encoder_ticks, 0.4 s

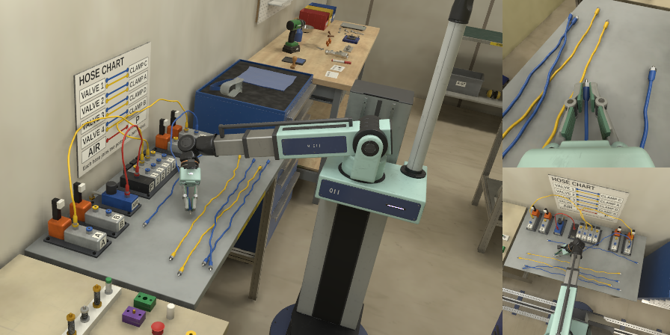R joints 84 75 87 89 49 -97 65, 280 -527 44, 71 37 -60, 46 -89 0, 11. Torso joints 706. Base. Camera 1712 34 1020, -86 -22 -46, -30 94 12
2999,2901,87,89,2605,944,2792,11,706,0,0,2048

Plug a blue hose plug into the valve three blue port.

2977,3067,89,91,2453,832,2819,0,706,0,0,2048
